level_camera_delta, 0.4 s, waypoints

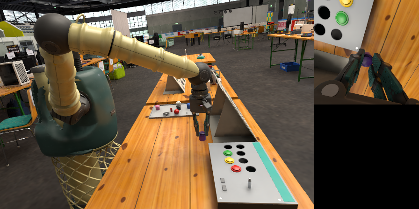R 132 393 712, 0 100 0, -99 0 15, 21. Base. Camera 515, -5 34 94, 99 13 0

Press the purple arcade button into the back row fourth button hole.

R577497458499499499479 B500500500
